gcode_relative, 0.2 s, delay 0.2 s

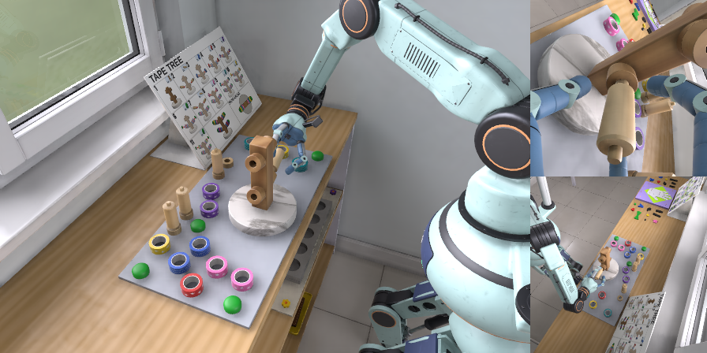R 440 -64 107, 0 95 -30, 90 14 42, 60, tips 0 -38 146, 33 20 146, -34 19 147. Base. Camera 147 674 708, 31 -71 -63, -92 -40 -1

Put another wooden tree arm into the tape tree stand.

G91 G1 X0.2 Y-11.6 Z3.6 A0.0 B0.0 C0.0 S62.2
M100 (base) 0.0 -0.3 0.0
